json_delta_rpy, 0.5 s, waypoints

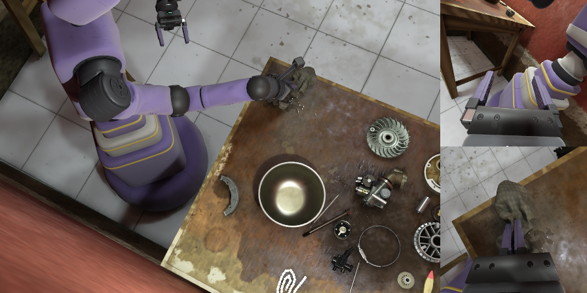R 520 -147 19, 61 18 -77, 35 -93 6, 2. L 241 125 6, -10 -98 -15, -95 5 30, 68. Camera 260 -677 1312, 1 31 -95, 95 -30 -9

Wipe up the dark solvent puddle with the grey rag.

{"right": {"position": {"x": -47.2, "y": -52.0, "z": 0.0}, "rotation": {"roll": 0.0, "pitch": -0.2, "yaw": -0.1}, "grip": 0.00}, "left": {"position": {"x": -0.1, "y": -0.6, "z": 0.1}, "rotation": {"roll": 0.1, "pitch": -0.1, "yaw": 0.0}}}
